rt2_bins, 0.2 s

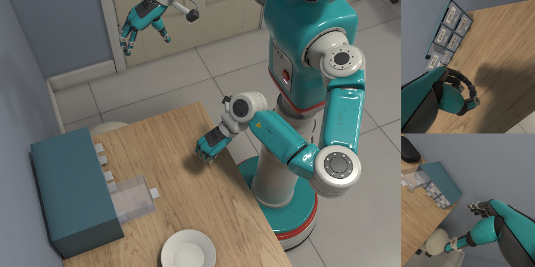R 415 14 297, 0 0 -100, 100 0 0, 63, tips 10 -8 81, 14 69 82, 3 70 83, -8 70 80, -19 69 68. L 340 134 44, 0 2 -100, -100 2 0, 2, tips 11 -21 72, 12 -38 73, 4 -28 47, -7 -27 42, -14 -26 38. Camera 555 582 842, -23 -52 -82, -92 40 0

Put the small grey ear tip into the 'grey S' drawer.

0 128 128 128 128 128 128 0 128 128 128 128 128 128 128 128 128 128 128 128 128 128 128 134 130 138 132 128 122 254 128 128 128 128 128 128 128 128 128 128 128 128 128 128 129
